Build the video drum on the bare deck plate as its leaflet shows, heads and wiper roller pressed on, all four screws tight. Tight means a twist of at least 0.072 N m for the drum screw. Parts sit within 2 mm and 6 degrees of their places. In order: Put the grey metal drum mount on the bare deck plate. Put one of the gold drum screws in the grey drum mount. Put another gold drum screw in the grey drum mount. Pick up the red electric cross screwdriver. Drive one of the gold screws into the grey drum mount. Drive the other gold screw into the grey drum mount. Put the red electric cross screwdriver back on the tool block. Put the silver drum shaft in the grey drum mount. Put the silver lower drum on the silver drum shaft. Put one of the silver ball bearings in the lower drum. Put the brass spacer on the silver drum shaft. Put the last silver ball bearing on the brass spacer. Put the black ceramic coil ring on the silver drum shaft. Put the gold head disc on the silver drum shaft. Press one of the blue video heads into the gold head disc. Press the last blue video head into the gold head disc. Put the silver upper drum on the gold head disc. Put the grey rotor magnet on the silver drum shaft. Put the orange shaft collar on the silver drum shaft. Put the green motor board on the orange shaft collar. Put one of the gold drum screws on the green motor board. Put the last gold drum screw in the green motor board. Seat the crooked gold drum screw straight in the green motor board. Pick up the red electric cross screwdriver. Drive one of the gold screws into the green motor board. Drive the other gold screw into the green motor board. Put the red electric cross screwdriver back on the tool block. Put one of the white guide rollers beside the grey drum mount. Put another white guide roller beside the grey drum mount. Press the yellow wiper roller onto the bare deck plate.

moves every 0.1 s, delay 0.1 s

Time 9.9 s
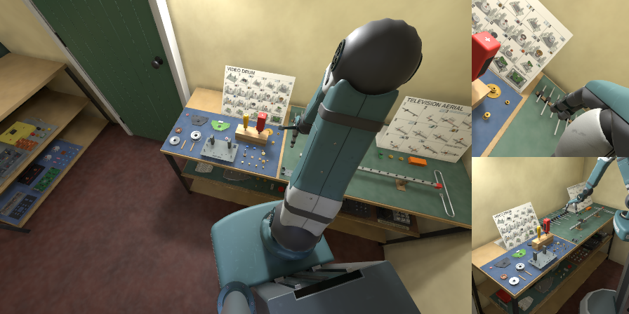C558 R569667385500600500533500595096t515488623i521606624m504606625e549537316 E485559

B499500529
B499500535
R499500500 B500500541
B499500546
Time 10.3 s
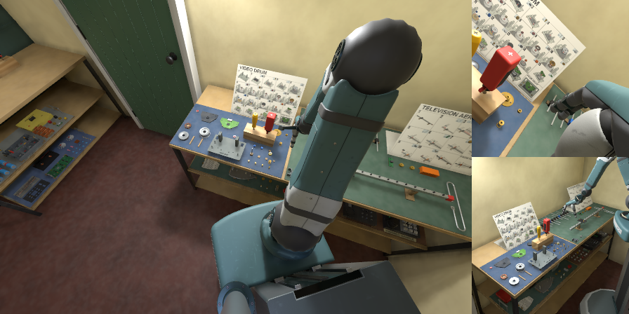C558 R569667385500600500533500595096t515488623i521606624m504606625e549537317 E485559

B499500551
B499500556
B499500561
R499500501 B499500565
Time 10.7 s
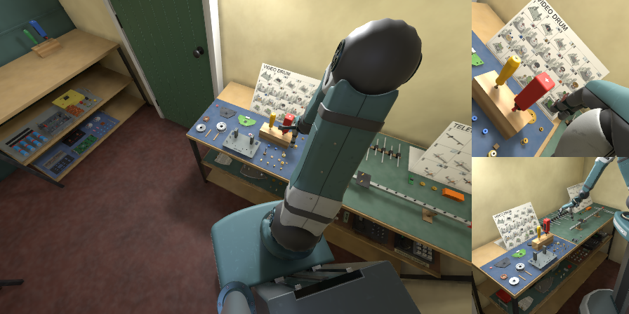C558 R569667385500600500533500595096t515488623i521606624m504606625e548537317 E485559

B499500569
R499500500500500500500 B499500573
B498500576
B498500579
